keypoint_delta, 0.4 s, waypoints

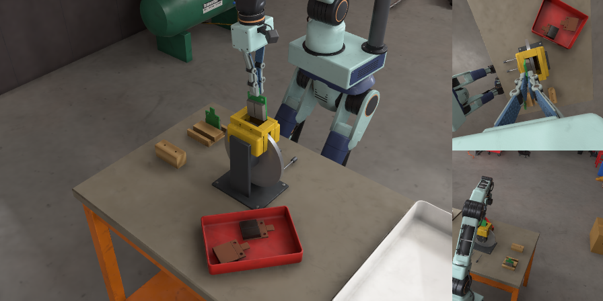R 63 713 1137, 7 100 -7, -67 -1 -74, 4. Camera 1839, -1 63 78, 100 2 0

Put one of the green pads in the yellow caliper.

R510514492486502508492502515
